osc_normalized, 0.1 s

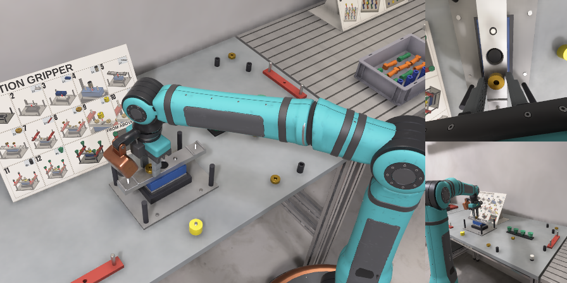R 542 304 105, 1 0 -100, -98 -18 -1, 34. Base. Camera -172 696 1031, 54 -45 -72, -60 -80 4

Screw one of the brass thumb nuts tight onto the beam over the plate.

[0.000, 0.000, 0.000, 0.000, -0.001, 0.314, 0.38, 0.000, 0.000, 0.000]
